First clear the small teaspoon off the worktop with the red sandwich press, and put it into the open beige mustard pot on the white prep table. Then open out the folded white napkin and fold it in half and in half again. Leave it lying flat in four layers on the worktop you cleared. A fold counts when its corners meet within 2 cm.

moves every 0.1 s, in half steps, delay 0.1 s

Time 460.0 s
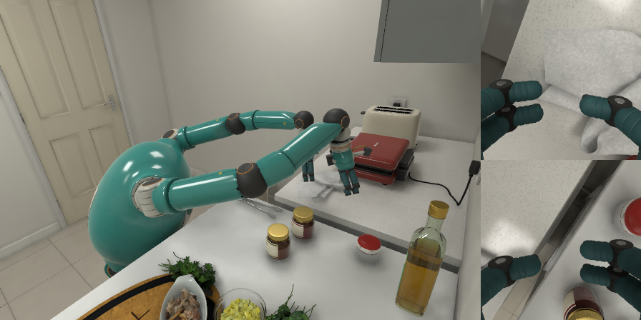C525 R579619435524597499495500400032t500475630i512524631m488524631e503588403 L559634481511599497521501598030t500524630i512477631m488478631e492588524

L473536486503492514500
L484522493502496508500
hold
hold
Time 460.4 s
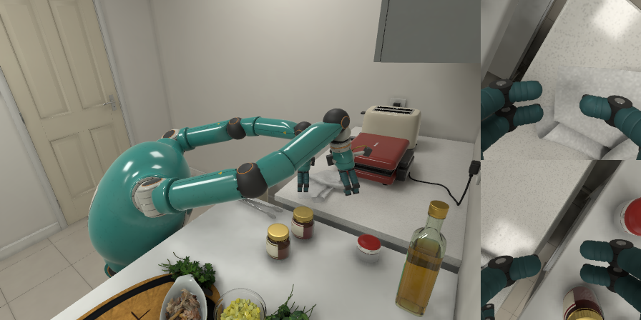C525 R579619434524597499495500400032t500475630i512524631m488524631e503588403 L553642478500600500516500599030t500524630i512477631m488478631e492592521

L500500500
L500504500
L504522504500502500500
L508540508502504500500
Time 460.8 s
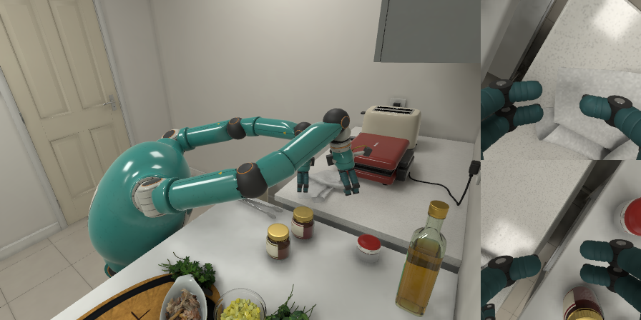C525 R579619434524597499495500400032t500475630i512524631m488524631e503588403 L553642478500600500516500599030t500524630i512477631m488478631e492592522

L506546506e506514506
L502540500
L500522500
hold
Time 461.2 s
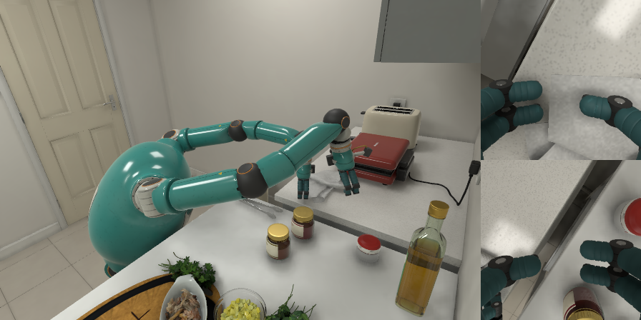C525 R579619434524597499495500400032t500475630i512524631m488524631e503589403 L554651480500600501517499598030t500524630i512477631m488478631e493595523

hold
hold
L500502500
L500504500
